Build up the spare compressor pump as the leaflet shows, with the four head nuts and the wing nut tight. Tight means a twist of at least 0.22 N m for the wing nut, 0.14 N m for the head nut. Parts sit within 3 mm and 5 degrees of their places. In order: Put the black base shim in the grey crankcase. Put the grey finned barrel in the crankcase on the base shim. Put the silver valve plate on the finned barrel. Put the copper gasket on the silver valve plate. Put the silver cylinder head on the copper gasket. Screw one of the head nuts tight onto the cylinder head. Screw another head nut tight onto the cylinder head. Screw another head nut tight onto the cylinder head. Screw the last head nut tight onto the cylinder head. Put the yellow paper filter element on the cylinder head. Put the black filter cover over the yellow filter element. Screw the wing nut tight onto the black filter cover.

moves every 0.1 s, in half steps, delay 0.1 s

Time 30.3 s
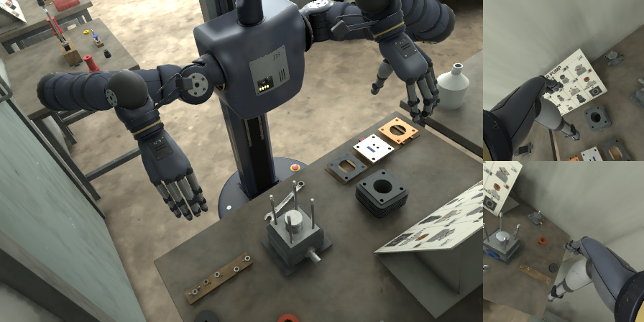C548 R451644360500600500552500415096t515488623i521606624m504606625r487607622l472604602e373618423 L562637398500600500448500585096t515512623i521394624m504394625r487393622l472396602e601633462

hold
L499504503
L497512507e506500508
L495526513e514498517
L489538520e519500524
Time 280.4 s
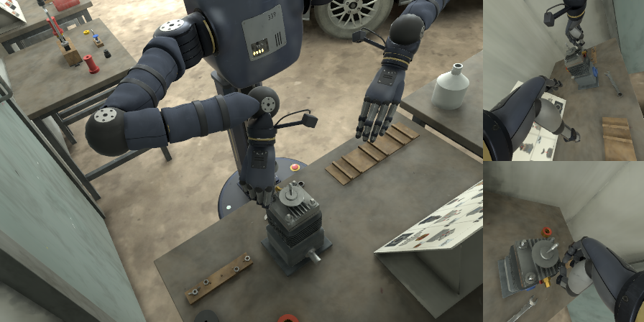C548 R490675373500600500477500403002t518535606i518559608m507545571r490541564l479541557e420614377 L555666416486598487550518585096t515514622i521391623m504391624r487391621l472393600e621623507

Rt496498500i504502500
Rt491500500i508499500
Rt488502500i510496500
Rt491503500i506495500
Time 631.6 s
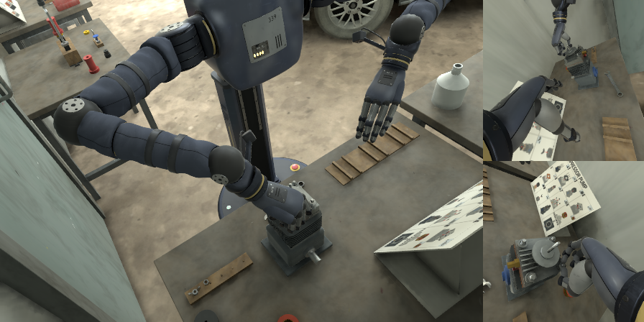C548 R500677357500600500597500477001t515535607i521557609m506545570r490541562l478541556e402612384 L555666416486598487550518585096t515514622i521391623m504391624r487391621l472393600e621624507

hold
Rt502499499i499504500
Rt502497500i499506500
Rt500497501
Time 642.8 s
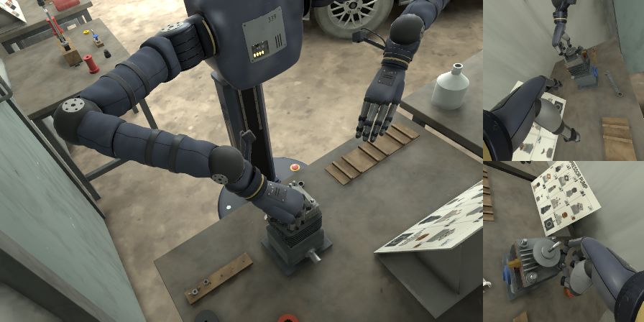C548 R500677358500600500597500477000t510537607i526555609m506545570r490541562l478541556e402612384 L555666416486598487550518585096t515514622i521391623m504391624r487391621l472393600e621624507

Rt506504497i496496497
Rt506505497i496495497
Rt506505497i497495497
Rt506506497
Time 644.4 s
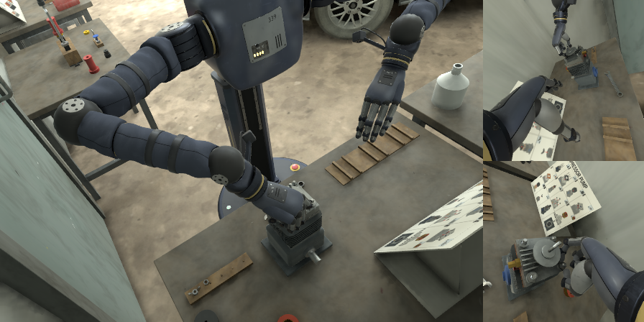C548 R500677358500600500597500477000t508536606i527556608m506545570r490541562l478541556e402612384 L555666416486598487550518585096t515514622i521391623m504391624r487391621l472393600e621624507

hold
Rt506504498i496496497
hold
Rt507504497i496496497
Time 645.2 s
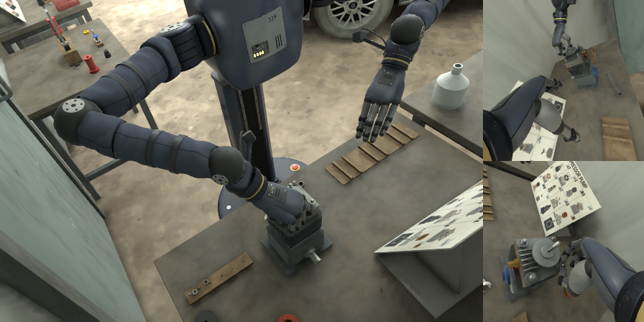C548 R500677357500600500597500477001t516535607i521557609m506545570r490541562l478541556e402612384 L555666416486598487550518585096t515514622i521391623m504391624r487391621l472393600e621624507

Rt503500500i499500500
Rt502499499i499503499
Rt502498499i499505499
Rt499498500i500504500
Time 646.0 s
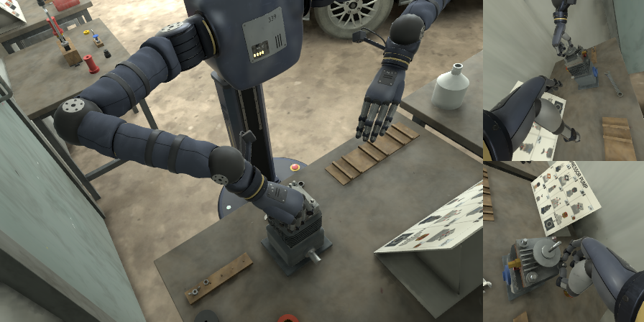C548 R500677358500600501597500477005t515533605i523562608m506545570r490541562l478541556e402612384 L555666416486598487550518585096t515514622i521391623m504391624r487391621l472393600e621624507

Rt499505500i500494499
Rt504507499i496493498
Rt505508498i495493497
Rt505505499i496495498
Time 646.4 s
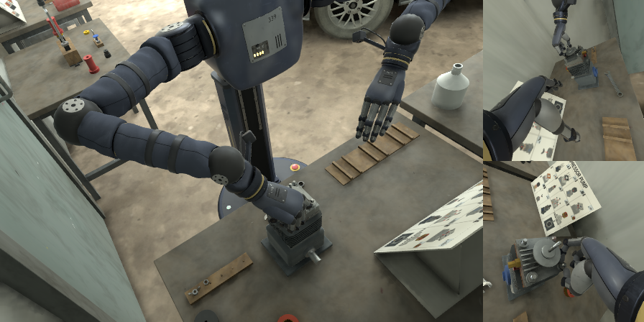C548 R500677358500600500597500477000t509537606i527555608m506545570r490541562l478541556e402612384 L555666416486598487550518585096t515514622i521391623m504391624r487391621l472393600e621624507

Rt506504498
hold
Rt507504497i497495497
Rt507504497i496496497
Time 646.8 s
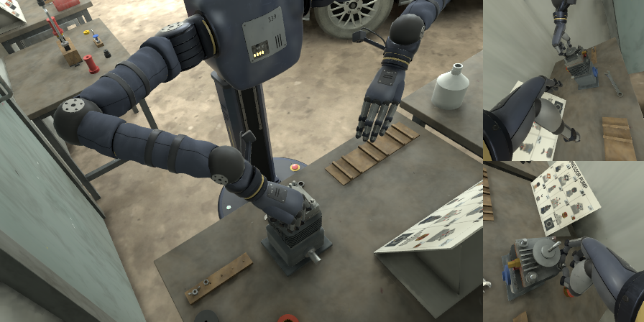C548 R500677358500600500597500476000t511536607i525556609m506545570r490541562l478541556e402612384 L555666416486598487550518585096t515514622i521391623m504391624r487391621l472393600e621624507

Rt507505497i495496497
Rt507506497i496495497
hold
Rt505506497
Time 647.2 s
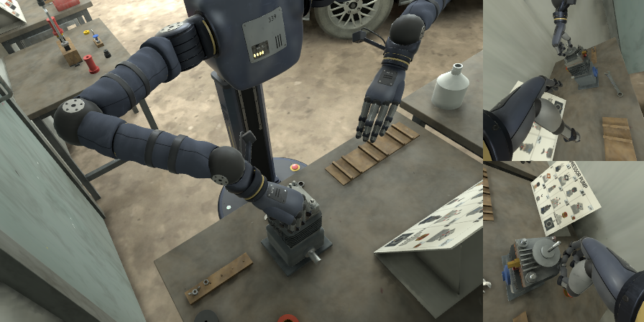C548 R500677358500600500597500477001t516535606i520557609m506545570r490541562l478541556e402612384 L555666416486598487550518585096t515514622i521391623m504391624r487391621l472393600e621624507

Rt502499500i499502500
Rt502498500i499505500
Rt500497500
Rt497498500i503503500
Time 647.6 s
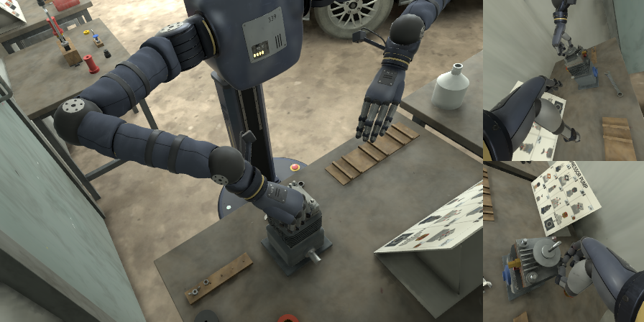C548 R500677358500600501597500477003t520534606i518559609m506545570r490541562l478541556e402612384 L555666416486598487550518585096t515514622i521391623m504391624r487391621l472393600e621624507

Rt492500500i508500500
Rt489502500i510497500
R500500500t491503500i507496500
Rt496504499i501495499
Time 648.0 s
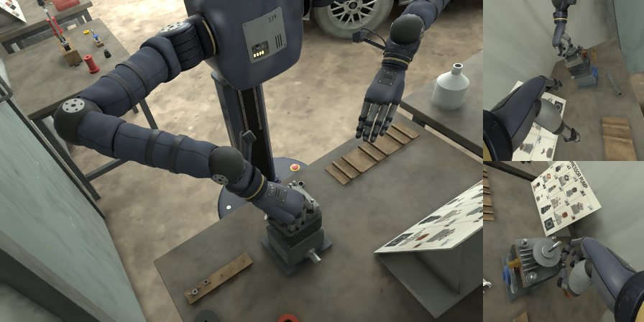C548 R500677358500600501597500477005t512533606i526561609m506544570r490541562l478541556e402612384 L555666416486598487550518585096t515514622i521391623m504391624r487391621l472393600e621624507

Rt502506499i497493498
Rt505507498i495492497
Rt506505499
Ri497495498
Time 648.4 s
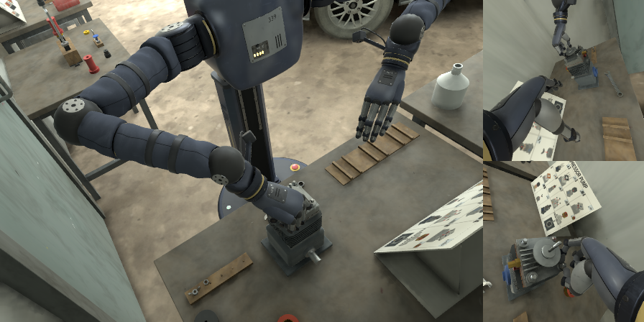C548 R500677358500600500597500477000t509537606i526555608m506544570r490541562l478541556e402612384 L555666416486598487550518585096t515514622i521391623m504391624r487391621l472393600e621624507

Rt506504498i497495498
Rt506504497i496495497
Rt507504497i496496497
Rt507505497i496495497
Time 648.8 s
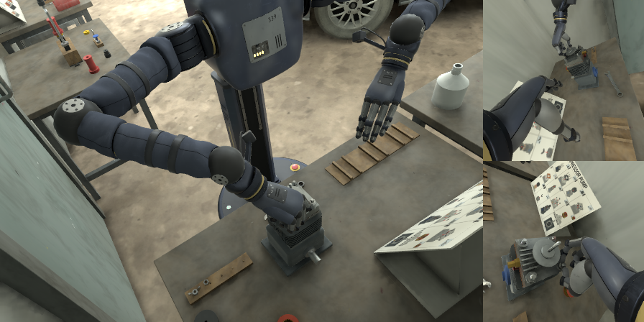C548 R500677358500600500597500477000t512536606i525556609m506544570r490541562l478541556e402612384 L555666416486598487550518585096t515514622i521391623m504391624r487391621l472393600e621624507

Rt507506497i497495497
hold
Rt504505498
Rt501498501i498502500
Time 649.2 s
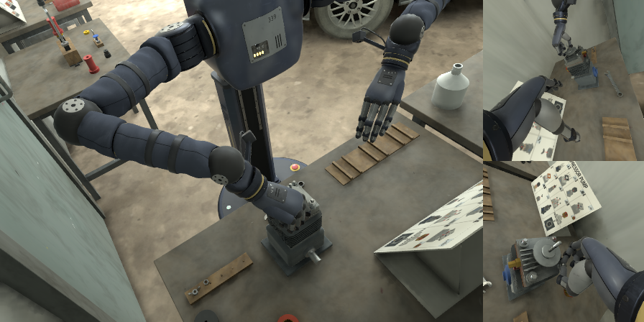C548 R500677358500600501597500477000t518536605i520556608m506544570r490541562l478541556e402612384 L555666416486598487550518585096t515514622i521391623m504391624r487391621l472393600e621624507

Rt502497501i498505500
Rt501497500i498506500
Rt499498500i501504500
Rt493499500i505501500
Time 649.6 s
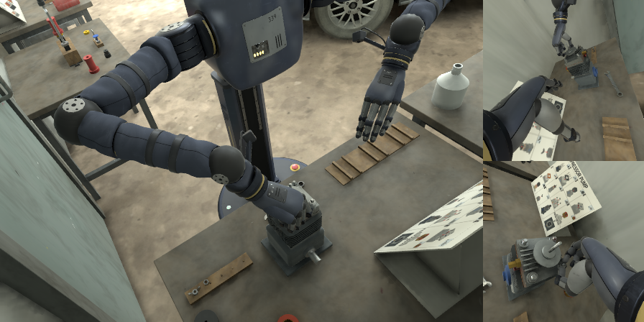C548 R500677358500600500597500477004t520533606i518561608m506545570r490541562l478541556e402612384 L555666416486598487550518585096t515514622i521391623m504391624r487391621l472393600e621624507

Rt489501500i509498500
Rt489502500i509496500
Rt494503500i504495500
Rt500505500i499494499
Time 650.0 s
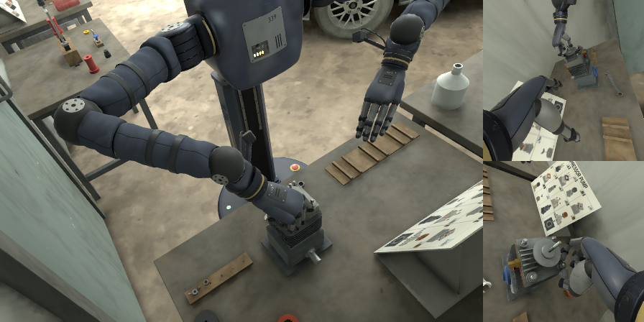C548 R500677358500600500597500477004t510533606i527560609m506545570r490541562l478541556e402612384 L555666416486598487550518585096t515514622i521391623m504391624r487391621l472393600e621624507

Rt505508499i496493498
Rt506508498i496493497
Rt505505499i497495498
hold
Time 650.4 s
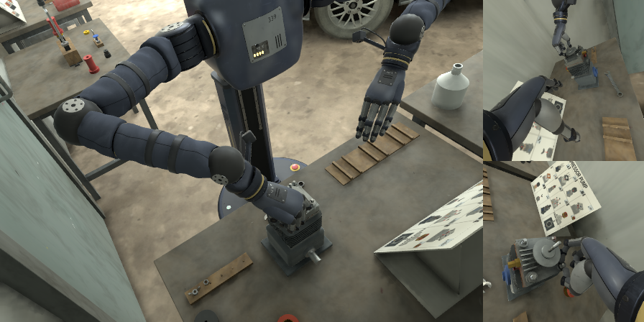C548 R500677358500600500597500476000t510537607i526556609m506545570r490541562l478541556e402612384 L555666416486598487550518585096t515514622i521391623m504391624r487391621l472393600e621624507

Rt505504498i497495497
Ri496495497
Rt505504497
hold
Rt505505498i498495497
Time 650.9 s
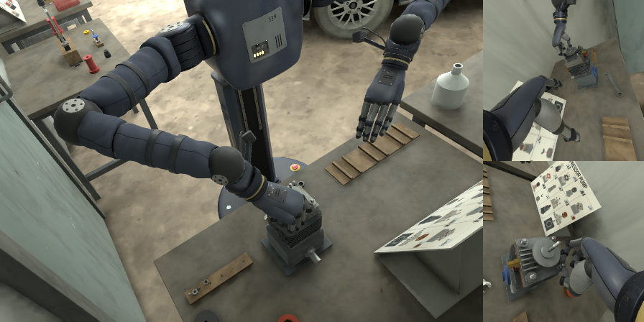C548 R500677358500600500597500476000t512536606i524556609m506545570r490541562l478541556e402612384 L555666416486598487550518585096t515514622i521391623m504391624r487391621l472393600e621624507

hold
Rt504505498i498495497
Rt500499499i501502499
Rt499498499i502504499
hold
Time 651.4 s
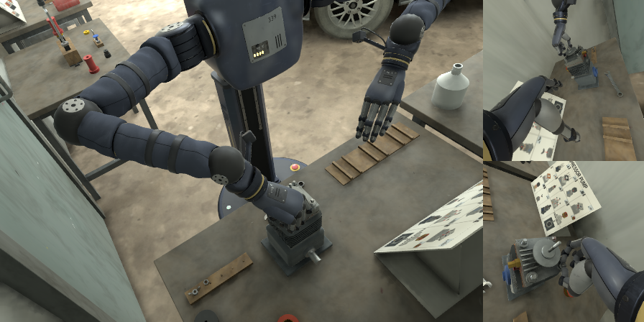C548 R500677358500600501597500477001t513535606i523557609m506545570r490541562l478541556e402612384 L555666416486598487550518585096t515514622i521391623m504391624r487391621l472393600e621624507

Rt498499500i503501500
Rt496500500i503499500
Rt495501500i503498500
R500500500i501498500
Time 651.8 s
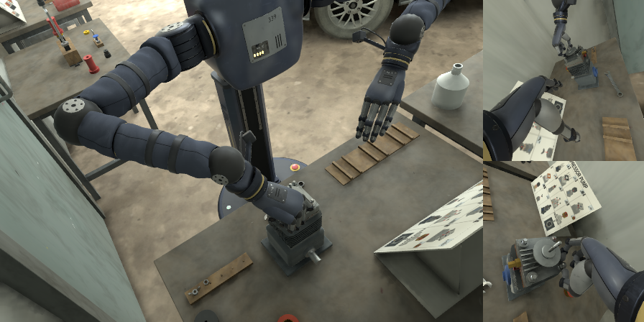C548 R500677358500600501597500477003t510534605i527560608m506545570r490541562l478541556e402612384 L555666416486598487550518585096t515514622i521391623m504391624r487391621l472393600e621624507

Rt500503500i499496500
Rt505506499i497494499
Rt506508499i496492498
Rt505505499i496495498
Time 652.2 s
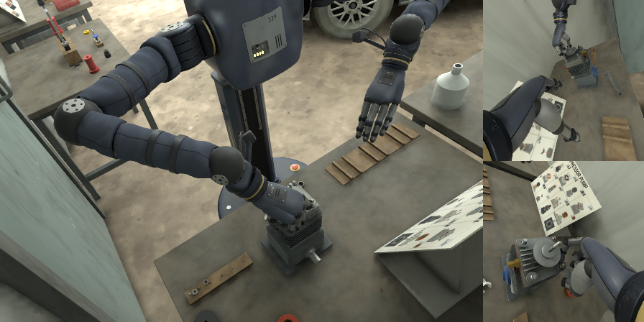C548 R500677358500600500597500477000t509537605i527555608m506545570r490541562l478541556e402612384 L555666416486598487550518585096t515514622i521391623m504391624r487391621l472393600e621624507

Ri497496498
Rt505503498
hold
hold
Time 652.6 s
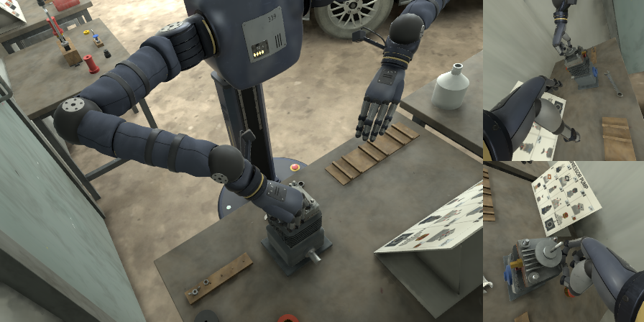C548 R500677359501600501597500477000t512538606i525553607m506545570r490541562l478541556e402612385 L555666416486598487550518585096t515514622i521391623m504391624r487391621l472393600e621624507

hold
Rt502504499
hold
hold
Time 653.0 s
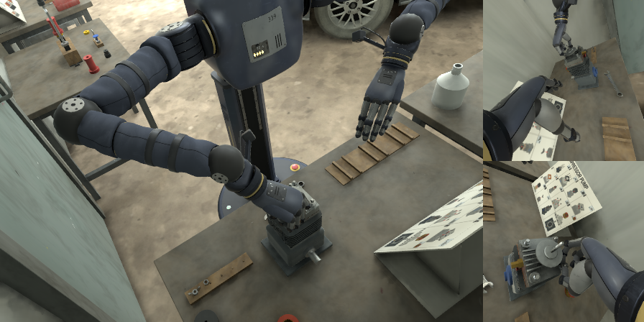C548 R500677359501600501597500477000t513537606i525553607m506545570r490541562l478541556e401612385 L555666416486598487550518585096t515514622i521391623m504391624r487391621l472393600e621624507

Rt500504499i499498499
Rt497500500i501502500
Rt494497500i503506500
hold
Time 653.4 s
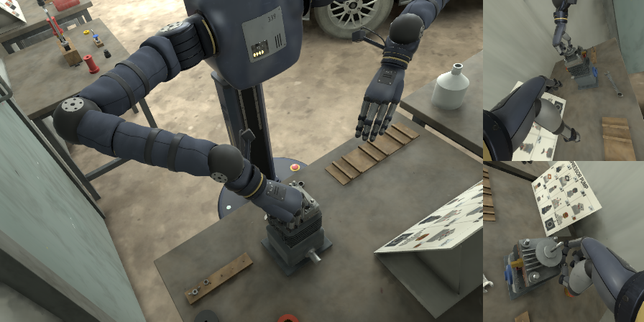C548 R500677359500600500597500477000t513537606i525553608m506545570r490541562l478541556e401612385 L555665416486598487550518585096t515514622i521391623m504391624r487391621l472393600e621624507

R502502496500500500500t500497500i500505501
Rt505497500i496504501
R499498503t508497500i493504501
Rt501500500i499500500
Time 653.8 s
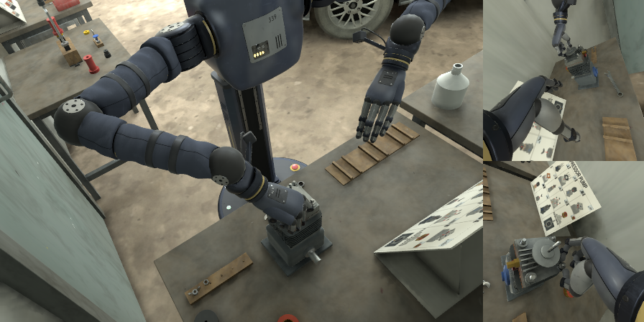C548 R500677357500600500597500476003t511534606i526560608m506545570r490541562l478541556e402612384 L555666416486598487550518585096t515514622i521391623m504391624r487391621l472393600e621624507

Rt499500500i501500500m500500501r500500501l500500501
Rt502498501i498502500m500499504r500499503l501498503
Rt505497500i495503499r500499503
Rt504498500l501499502
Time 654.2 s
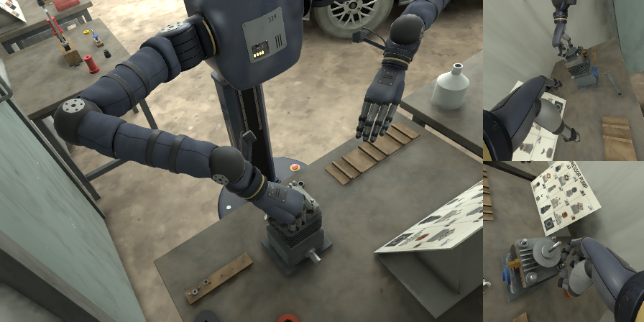C548 R500677358500600500597500476005t514532606i523562609m506544572r490541564l478540557e402612384 L555666416486598487550518585096t515514622i521391623m504391624r487391621l472393600e621624507

Rr500500501
Rt500505500i499495500
hold
Ri500495500
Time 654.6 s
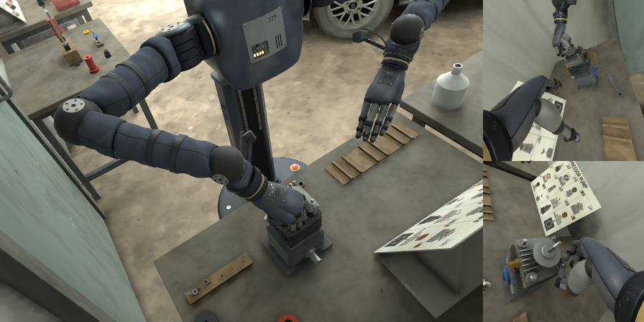C548 R500677358500600500597500476007t517531606i519563608m506543574r490540566l479539559e402612384 L555666416486598487550518585096t515514622i521391623m504391624r487391621l472393600e621624507

Rt500497500i500495500
R500500500t500498500i500499500
Rt501501499i501498498m500500499r500500499
Rt501505498i501496497m500500497r500500497l500500498
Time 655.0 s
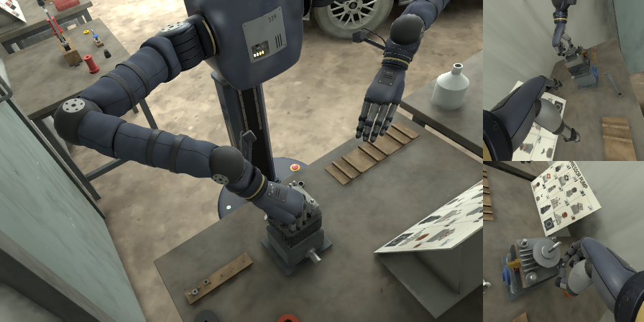C548 R500677358500600500597500476004t517532606i518558608m506543574r490540566l479539559e402612384 L555666416486598487550518585096t515514622i521391623m504391624r487391621l472393600e621624507

Rt501505498i501495497
Rt500504498m500500497r500500497l501500497
Rt500505498i501493497m500500497r500500497
Rm500500497r500500497l501500498
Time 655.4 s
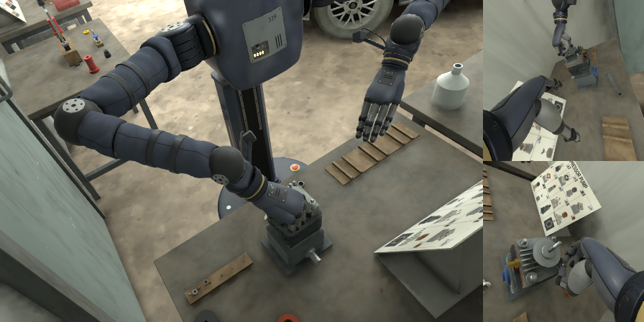C548 R500677358500600500597500476002t518534606i519558608m507544570r490540562l479539557e402612384 L555666416486598487550518585096t515514622i521391623m504391624r487391621l472393600e621624507

Rm500500497r500500497l500500498
Rm500500497r500500497l500500498
hold
Rm500500497r500501498l500501498
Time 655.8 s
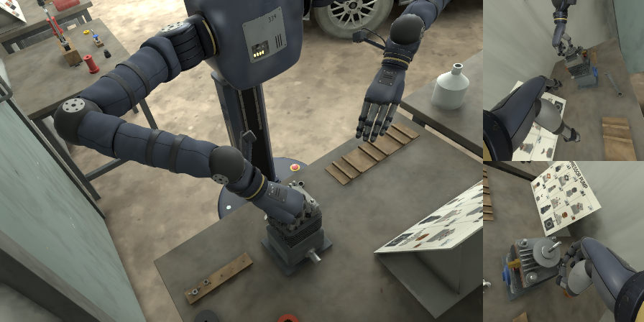C548 R500677358500600500597500476001t518534606i518558608m507544566r490540559l479539554e402612384 L555666416486598487550518585096t515514622i521391623m504391624r487391621l472393600e621624507

hold
hold
Rm500501499r499501499l500501499
hold
hold
Rm500501499r500501499l500501499
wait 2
Rt501506497i501495497m500500501r500500501l500500501
Rt500500499i500502499m500499502r500499502l500499502
Rt500498500i500505500m500499503r500499503
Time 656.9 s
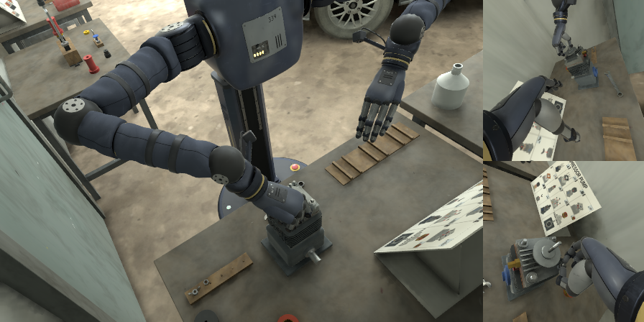C548 R500677358500600500597500476002t518534606i518558608m507545563r490542556l478542551e402612384 L555666416486598487550518585096t515514622i521391623m504391624r487391621l472393600e621624507

Rt498498500i503504500m500500503l501499502
Rt494499500i507501500r500500502
Rt491501500i509497500m500500502l501500502
Rt491502500i507496500r500500502
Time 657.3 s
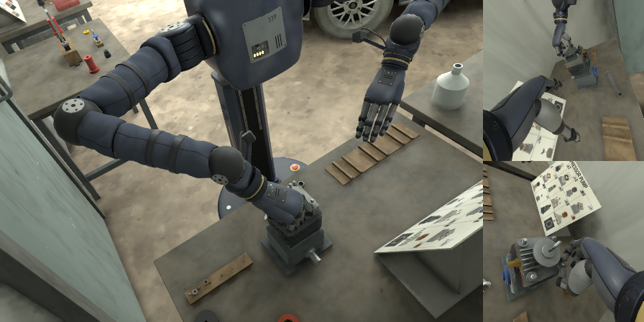C548 R500677358500600500597500476006t515532605i522562608m507545566r490541559l479541554e402612384 L555666416486598487550518585096t515514622i521391623m504391624r487391621l472393600e621624507

Rt496503500i502495500
Rt502506499i497493498m500500501
Rt506509498i495491497l500500501
Rt507507498m500500501
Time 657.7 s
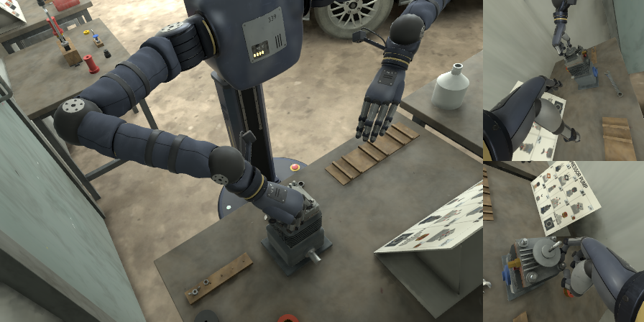C548 R500677358500600500597500476000t508536605i527556607m507545568r490541561l479541555e402612384 L555666416486598487550518585096t515514622i521391623m504391624r487391621l472393600e621624507

Ri496494497m500500501r500500501
hold
Rt506505497i495494496
Rt507505497
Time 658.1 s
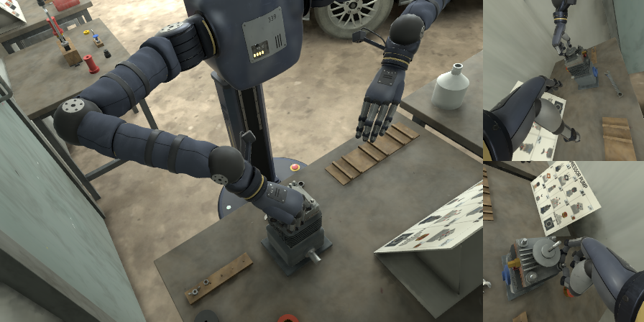C548 R500677358500600500597500476000t510537606i526556609m507545569r490541562l479541556e402612384 L555666416486598487550518585096t515514622i521391623m504391624r487391621l472393600e621624507

Rt507506497i496494496
Rt507507496i497494496
Rt506507496
Rt505507497m500500501
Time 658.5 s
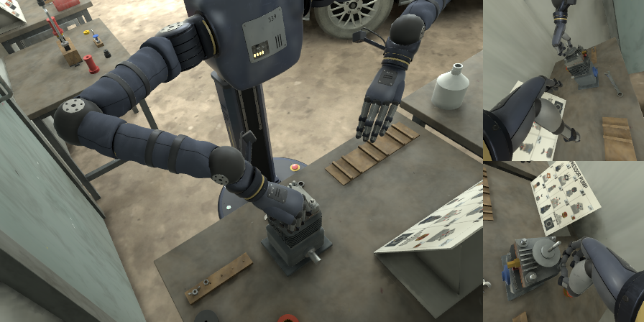C548 R500677358500600500597500476000t515535606i520556608m507545569r490541562l479541556e402612384 L555666416486598487550518585096t515514622i521391623m504391624r487391621l472393600e621624507

Rt503499501i499501500
Rt503498500i499503499
Rt502496501i499506500
Rt499497500i500504499
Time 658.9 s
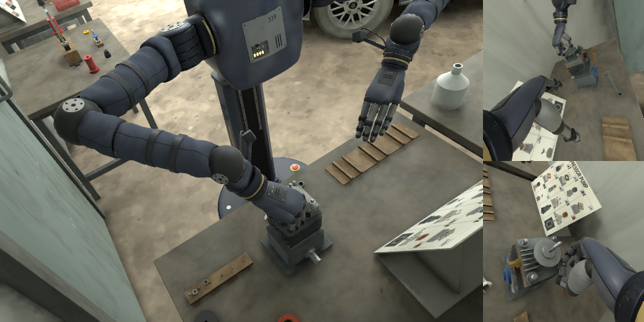C548 R500677358500600500597500476002t519534605i518559609m507545570r490541562l478541556e402612384 L555666416486598487550518585096t515514622i521391623m504391624r487391621l472393600e621624507

Rt494499500i504502500
Rt490501500i508498500
Rt490502500i510496500
Rt494503500i506495500
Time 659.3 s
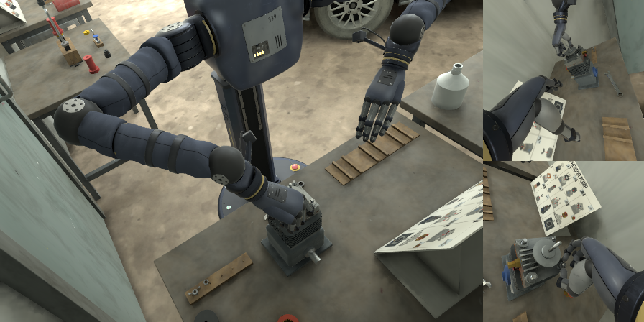C548 R500677358500600500597500476006t513532606i523562608m507545570r490541562l479541556e402612384 L555666416486598487550518585096t515514622i521391623m504391624r487391621l472393600e621624507

Rt500505500i500494499
Rt504508498i495492497
Rt506509498i494491497
Rt507506498i496493497
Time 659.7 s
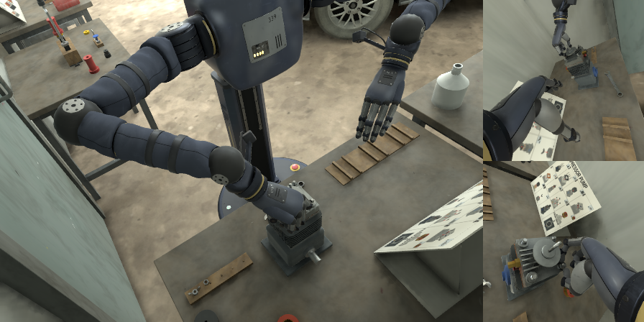C548 R500677358500600500597500476000t509537606i527556608m507545570r490541562l479541556e402612384 L555666416486598487550518585096t515514622i521391623m504391624r487391621l472393600e621624507

hold
Rt507505497i496494496
Rt507506497
Rt508506496i496494495
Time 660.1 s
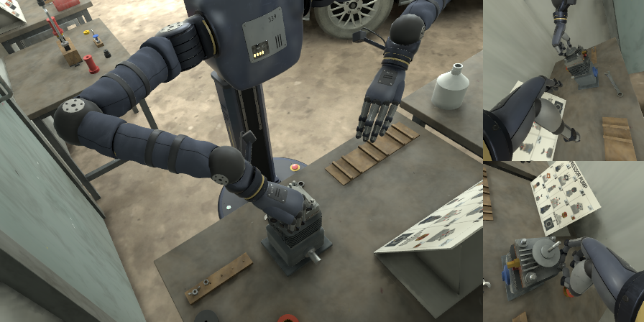C548 R500677357500600500597500476000t510536606i525556609m507545570r490541562l479541556e402612384 L555666416486598487550518585096t515514622i521391623m504391624r487391621l472393600e621624507

Rt507507496i497494496
Rt506507496
Rt505507497
Ri499493496
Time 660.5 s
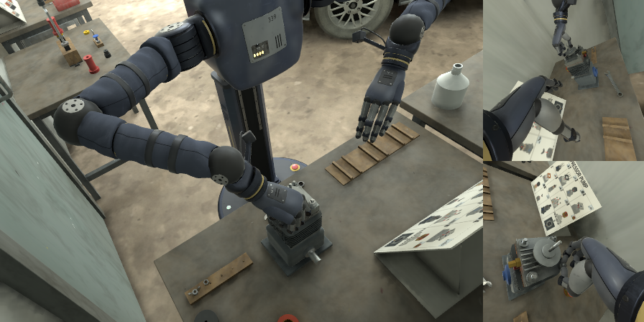C548 R500677358500600500597500476001t515535606i520557608m507545570r490541562l478541556e402612384 L555666416486598487550518585096t515514622i521391623m504391624r487391621l472393600e621624507

Rt503498500i498502500
Rt503497500i498505499
Rt501496501i499506500
Rt497498501i503503500
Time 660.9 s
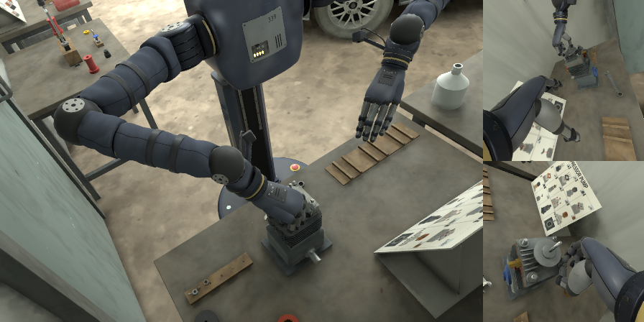C548 R500677358500600500597500476003t518534605i518559608m507545570r490541562l478541556e402612384 L555666416486598487550518585096t515514622i521391623m504391624r487391621l472393600e621624507

Rt492500500i507500500
Rt490502500i510497500
Rt492503500i507496500
Rt497504500i502495499
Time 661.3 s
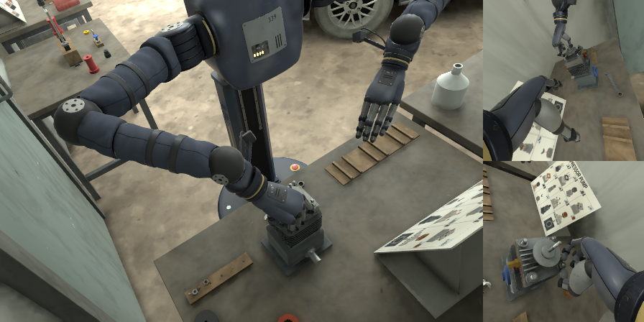C548 R500677358500600500597500476005t511533606i525561608m507545570r490541562l479541556e402612384 L555666416486598487550518585096t515514622i521391623m504391624r487391621l472393600e621624507

Rt503507499i497492498
Rt506509498i495491497
Rt506506498i495493497
Rt507506498
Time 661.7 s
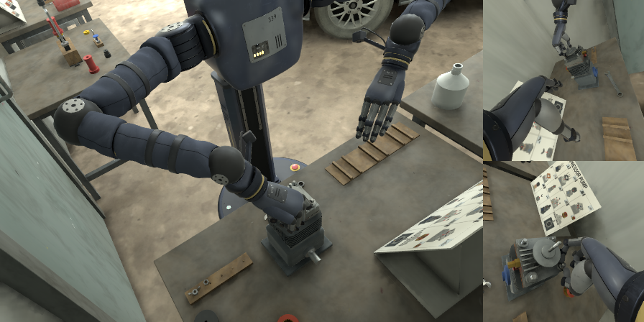C548 R500677358500600500597500476000t509537606i527555608m507545570r490541562l479541556e402612384 L555666416486598487550518585096t515514622i521391623m504391624r487391621l472393600e621624507

Rt507505497
Rt508506496i497494496
Rt508506496i496494496
Rt508507496
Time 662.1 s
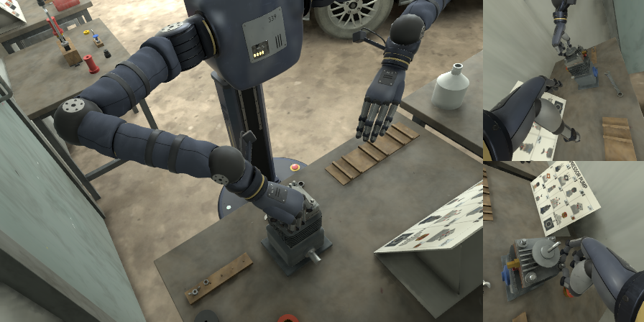C548 R500677357500600500597500476000t511535607i524557609m507545570r490541562l479541556e402612384 L555666416486598487550518585096t515514622i521391623m504391624r487391621l472393600e621624507

Rt507507496i497493496
Rt506508495
hold
Rt502500499i499500499
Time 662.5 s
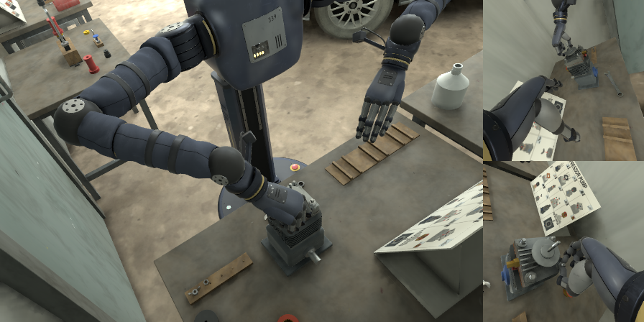C548 R500677357500600500597500476002t517534606i519558609m507545570r490541562l479541556e402612384 L555666416486598487550518585096t515514622i521391623m504391624r487391621l472393600e621624507

Rt501498500i499504500
Rt500497500i498506500
Rt498497500i501504500
Rt494499500i505501500
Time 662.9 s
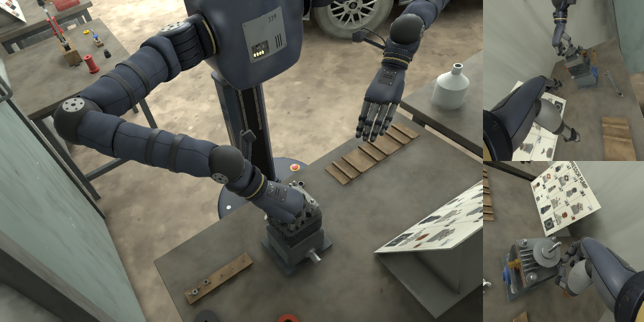C548 R500677358500600500597500476004t519533605i518561608m507545570r490541562l479541556e402612384 L555666416486598487550518585096t515514622i521391623m504391624r487391621l472393600e621624507

Rt490501500i509498500
Rt490502500i509496500
R500500500t495503501i505495500
Rt501506500i499493499
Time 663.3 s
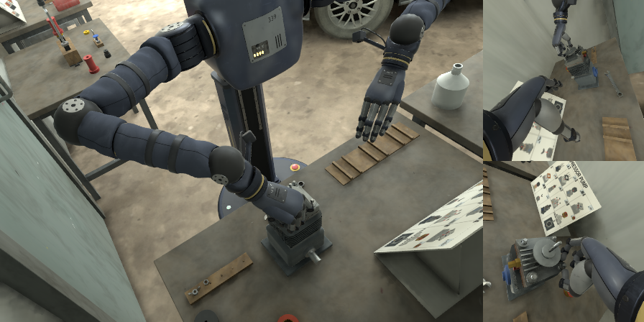C548 R500677358500600500597500476004t509533605i527560608m507545570r490541562l479541556e402612384 L555666416486598487550518585096t515514622i521391623m504391624r487391621l472393600e621624507

Rt505509498i495491497
Rt506509497i495492496
Rt506505498i496494497
Ri496496497
